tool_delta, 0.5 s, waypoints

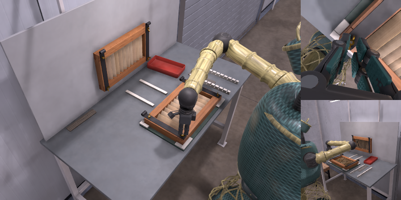R 165 1027 858, 0 100 2, 15 -2 99, 15. Base. Camera 1127, 0 69 72, 100 0 0

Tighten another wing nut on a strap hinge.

R501501525501500510495
